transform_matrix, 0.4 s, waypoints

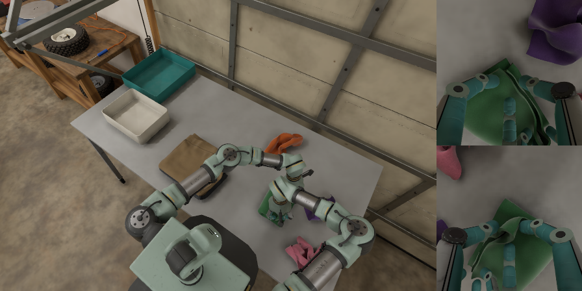R 451 -115 868, 1 -17 -98, 0 98 -17, 33, tips 0 -25 147, 21 12 146, -21 12 146. L 573 -123 867, -1 -24 -97, 0 -97 24, 33, tips 0 24 147, 21 -12 147, -21 -12 147. Base. Camera 1 -114 1959, 45 33 -83, 59 -81 0
right matrix: -1.000 0.003 0.009 0.451 0.001 0.985 -0.173 -0.115 -0.010 -0.173 -0.985 0.868; gripper: 0.033; thumb: 0.000 -0.025 0.147; index: 0.021 0.012 0.146; middle: -0.021 0.012 0.146
left matrix: 1.000 -0.004 -0.005 0.573 -0.005 -0.971 -0.238 -0.123 -0.004 0.238 -0.971 0.867; gripper: 0.033; thumb: 0.000 0.024 0.147; index: 0.021 -0.012 0.147; middle: -0.021 -0.012 0.147
base: 0.000 0.000 0.000

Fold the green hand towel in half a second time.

right matrix: -1.000 0.003 0.009 0.450 0.001 0.985 -0.173 -0.117 -0.009 -0.173 -0.985 0.871; gripper: 0.034; index: 0.021 0.013 0.146; middle: -0.021 0.013 0.147
left matrix: 1.000 -0.003 -0.006 0.575 -0.004 -0.970 -0.243 -0.133 -0.005 0.243 -0.970 0.855; gripper: 0.032; thumb: 0.000 0.025 0.147; middle: -0.021 -0.013 0.147
